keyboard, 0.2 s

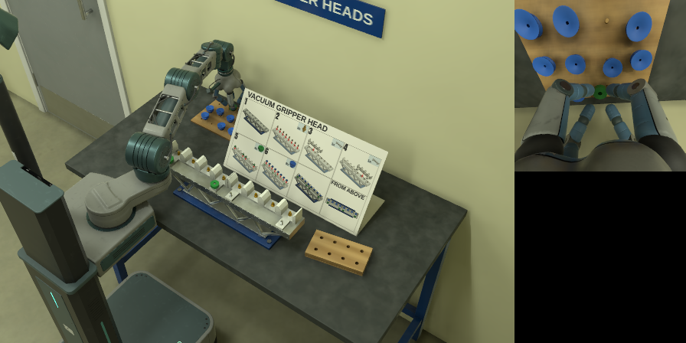R -145 1526 1889, 9 99 11, -8 -11 99, 35, tips 0 -27 158, 27 0 157, 0 27 157, -27 0 158. Base. Camera 1579, -2 71 70, 100 3 0

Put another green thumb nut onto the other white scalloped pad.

> f9 x1
